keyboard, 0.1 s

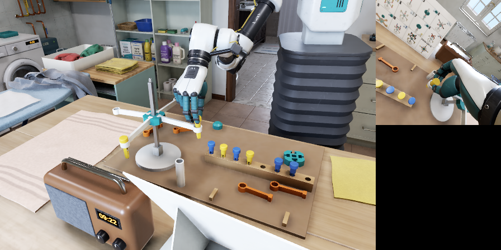R 12 362 691, 4 100 -7, -45 -4 -89, 15, tips 15 31 124, 23 62 125, 6 60 126, -10 43 55, -22 42 51. Base. Camera 553, -2 49 87, 100 4 0

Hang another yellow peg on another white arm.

> f1 s1 j1 x14
